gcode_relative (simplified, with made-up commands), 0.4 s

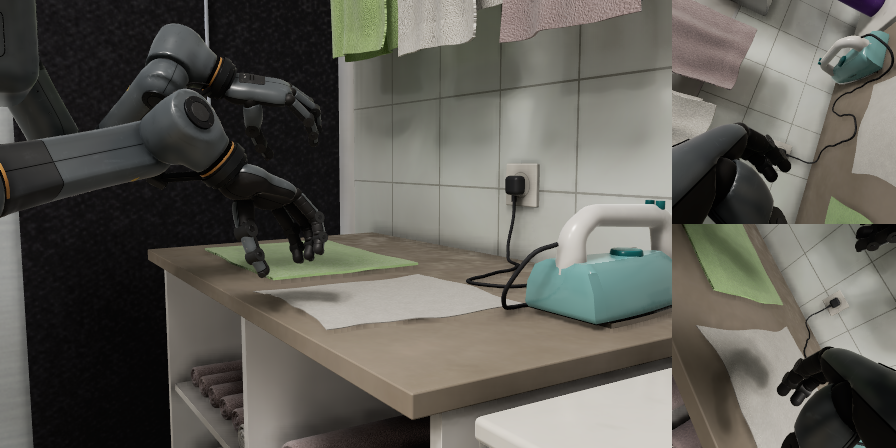R 412 -176 935, 22 -24 -94, 92 37 12, 60, tips 17 8 123, 27 85 125, 6 86 125, -16 85 121. L 503 -3 1093, 51 28 -81, -80 51 -32, 60, tips 17 -8 124, 27 -85 125, 6 -86 125, -16 -85 121. Camera 63 -979 1072, 47 88 -10, 88 -47 -1

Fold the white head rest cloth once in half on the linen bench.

T1 G91 G1 X11.5 Y-41.0 Z-0.8 A3.7 B6.5 C-7.3 S60.8
T2 G91 G1 X-22.0 Y-21.1 Z-52.8 A-6.2 B11.7 C8.5 S60.8
